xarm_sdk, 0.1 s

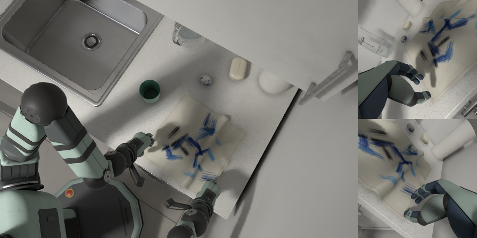R 572 18 942, -1 0 -100, 75 66 -1, 26, tips 13 20 105, 20 58 106, 5 58 105, -8 34 56. L 416 199 947, 0 0 -100, -75 -66 0, 26, tips 12 -20 105, 20 -59 105, 5 -58 105, -8 -34 55. Camera 484 9 1963, 6 25 -97, 97 -24 0
right.set_servo_cartesian([572.3, 18.3, 942.2, -179.6, -0.4, 131.1])
right.set_gripper_position(270)
right.move_thumb(12.9, 20.1, 104.5)
right.move_index(20.1, 58.1, 105.7)
right.move_middle(5.2, 58.4, 105.4)
right.move_ring(-8.3, 33.9, 55.7)
left.set_servo_cartesian([415.8, 199.2, 946.7, -179.9, 0.2, -48.6])
left.set_gripper_position(271)
left.move_thumb(12.4, -20.2, 104.6)
left.move_index(20.1, -58.6, 105.2)
left.move_middle(5.2, -58.4, 105.3)
left.move_ring(-8.3, -33.8, 55.5)

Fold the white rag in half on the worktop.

right.set_servo_cartesian([572.3, 17.9, 932.4, -179.6, -0.4, 131.2])
right.set_gripper_position(274)
right.move_thumb(13.0, 20.1, 104.2)
right.move_index(19.7, 58.5, 106.0)
right.move_middle(5.1, 59.0, 104.8)
right.move_ring(-7.5, 33.8, 55.6)
left.set_servo_cartesian([414.7, 199.0, 937.1, -179.9, 0.1, -48.6])
left.set_gripper_position(273)
left.move_thumb(12.6, -20.1, 104.2)
left.move_index(19.7, -59.1, 105.0)
left.move_middle(5.2, -58.8, 105.0)
left.move_ring(-8.3, -33.8, 55.7)
